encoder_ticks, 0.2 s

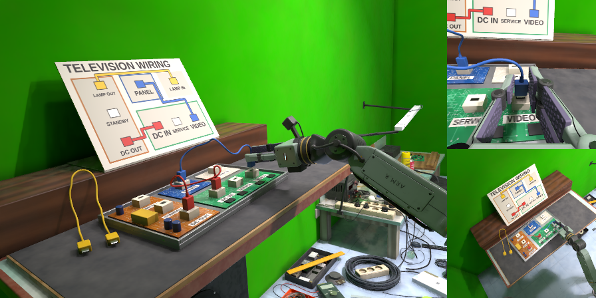R joints -103 65 79 130 128 37 -25, 747 207 87, 98 -12 -18, -11 -99 4, 21. Torso joints 575. Base. Camera 309 951 308, 57 -79 -22, -82 -57 -8
875,2786,2952,3528,3507,2470,1765,21,575,0,0,2048

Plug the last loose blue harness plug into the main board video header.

868,2774,2967,3526,3514,2462,1775,0,575,0,0,2048
